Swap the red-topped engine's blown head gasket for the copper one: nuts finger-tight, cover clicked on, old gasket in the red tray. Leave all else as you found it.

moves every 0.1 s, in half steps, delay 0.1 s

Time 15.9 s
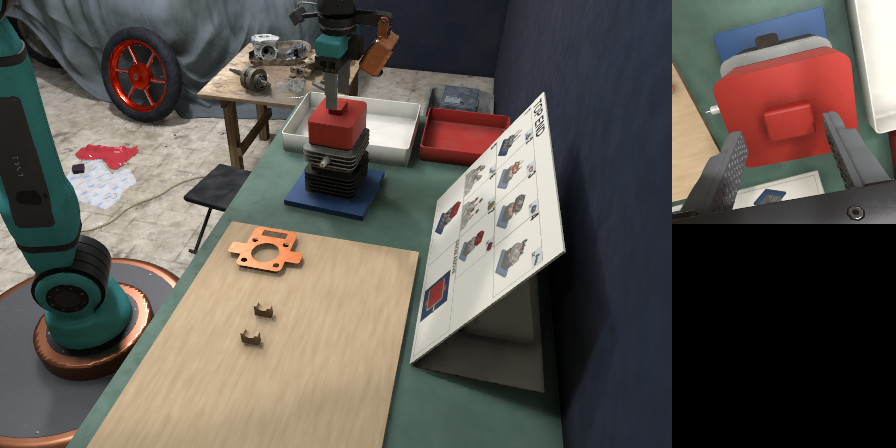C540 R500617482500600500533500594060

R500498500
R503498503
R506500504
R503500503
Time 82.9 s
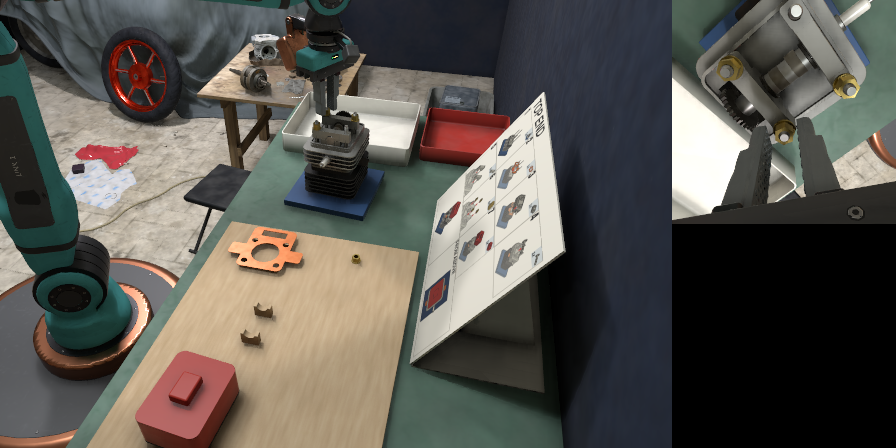C540 R495627490500600499423500436021

R498498499500646500500
R498498499500646500500
R498498500500646500500
R498498498500646498500
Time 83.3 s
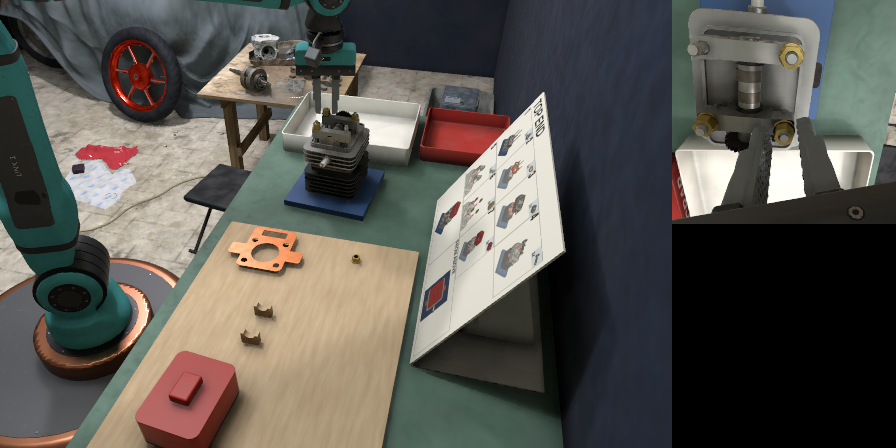C540 R495627490500600500401500512021

R497498499501646497500
R497498499502646499500
R497498500501646499500
R498498499500646500500
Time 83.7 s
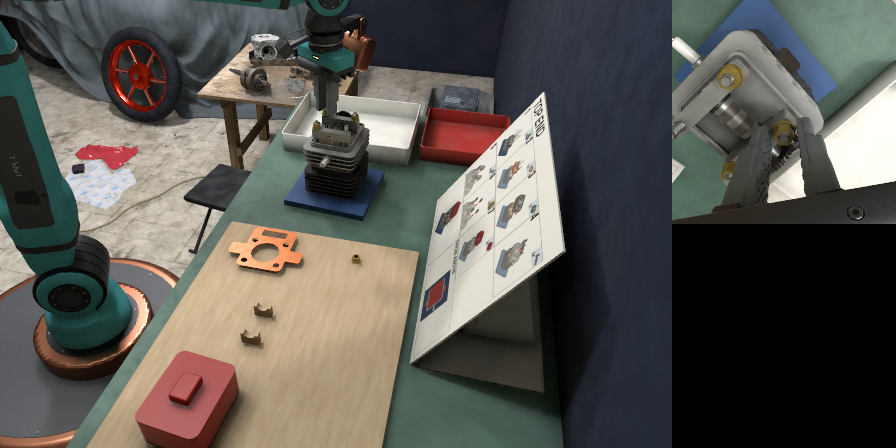C540 R495627489500600500449500586021

R498498499500646500500
R498496500500646500500
R498498500500646500500
R498498500500646500500
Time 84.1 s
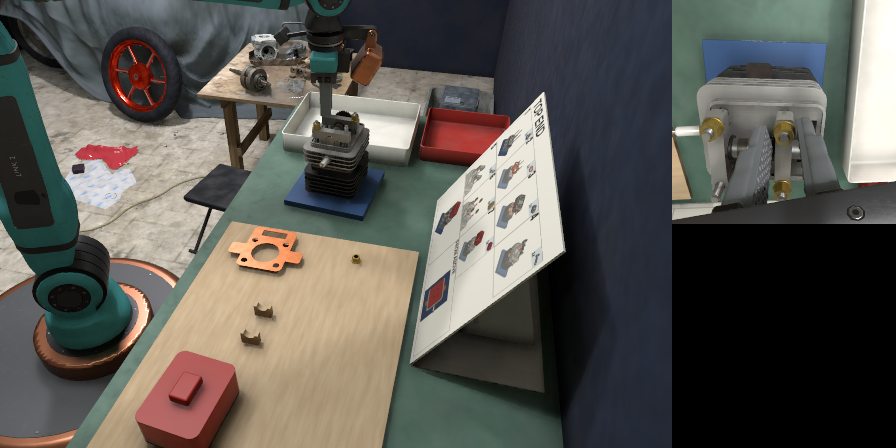C540 R495627489500600500518500598021

R498498501500646500500
R499498498500646500500
R499498499500646500500
R498498499500646500500
